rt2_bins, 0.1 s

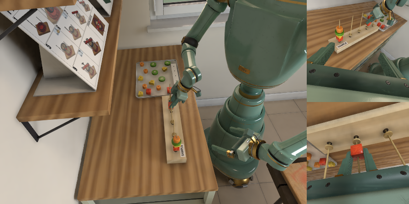R 436 -197 858, 37 -29 -88, 61 79 0, 27. L 486 162 972, 5 -89 -45, -100 -5 0, 110. Camera 986 400 1719, -41 -56 -72, -77 64 -6

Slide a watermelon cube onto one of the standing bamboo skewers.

0 128 128 126 128 128 128 198 128 128 128 128 128 128 0
